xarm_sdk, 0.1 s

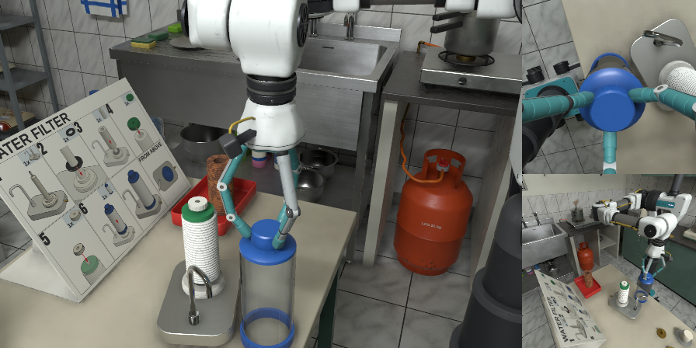R 376 150 208, 0 0 -100, 66 -75 0, 40, tips 0 -23 198, 25 15 199, -23 14 199. Camera 229 685 618, 25 -83 -49, -96 -29 0
arm.set_servo_cartesian([376.0, 150.2, 208.4, 180.0, 0.2, 41.1])
arm.set_gripper_position(196)
arm.move_thumb(0.0, -23.4, 198.0)
arm.move_index(25.4, 15.2, 199.0)
arm.move_middle(-22.6, 14.2, 199.0)

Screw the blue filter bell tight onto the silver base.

arm.set_servo_cartesian([376.6, 151.0, 216.1, 180.1, 0.3, 41.1])
arm.set_gripper_position(124)
arm.move_thumb(0.0, 8.7, 186.1)
arm.move_index(-16.3, -9.8, 180.3)
arm.move_middle(18.4, -10.1, 179.5)
